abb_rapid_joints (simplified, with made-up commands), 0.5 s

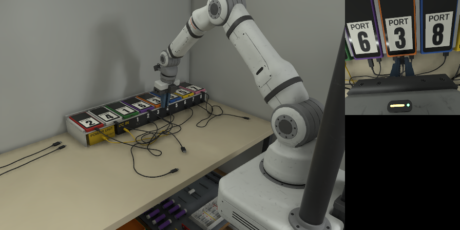R joints 5 44 88 2 38 -8, 703 -54 79, 17 0 -98, 3 -100 0, 11. Torso joints 544. Base. Camera -250 708 600, 69 -58 -43, -65 -76 0
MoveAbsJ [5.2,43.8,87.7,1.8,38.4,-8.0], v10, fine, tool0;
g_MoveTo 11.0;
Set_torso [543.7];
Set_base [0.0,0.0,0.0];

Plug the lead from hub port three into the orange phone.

MoveAbsJ [5.2,43.9,87.7,1.8,38.5,-8.0], v10, fine, tool0;
g_MoveTo 23.9;
Set_base [-0.1,0.0,0.0];
